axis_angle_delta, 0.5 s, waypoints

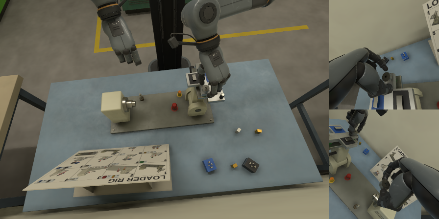R 496 -171 320, 0 0 -100, 97 26 0, 10, tips 17 28 108, 25 63 109, 6 45 64, -14 43 56. L 613 68 278, 1 0 -100, -91 -42 -1, 21, tips 17 -21 123, 26 -72 125, 6 -44 75, -13 -40 66. Base. Camera 881 -76 752, -40 -1 -92, 10 99 -5

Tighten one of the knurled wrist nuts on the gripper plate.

right position: 0.0 0.0 0.0; rotation: -0.38 0.93 0.01 0.4; gripper: 0.0; thumb: 0.1 0.5 -0.2; index: 0.0 -0.5 -0.2; middle: 0.0 0.0 0.0; ring: 0.0 0.0 0.0
left position: 0.0 0.0 0.0; gripper: 1.0; thumb: 0.0 -0.8 0.0; index: 0.0 0.7 0.0; middle: 0.0 0.0 0.0; ring: 0.0 0.0 0.0
base: 0.0 0.0 0.0
